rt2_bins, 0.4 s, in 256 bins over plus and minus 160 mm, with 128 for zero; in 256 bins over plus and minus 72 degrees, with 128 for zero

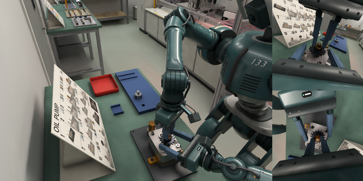R 469 75 143, 1 0 -100, 87 49 1, 20. L 465 84 117, 45 -88 -13, -89 -46 0, 74. Base. Camera 725 446 631, -29 -76 -57, -93 37 -2

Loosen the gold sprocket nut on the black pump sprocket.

0 128 128 128 128 128 128 208 129 125 128 128 128 128 83 128 128 128
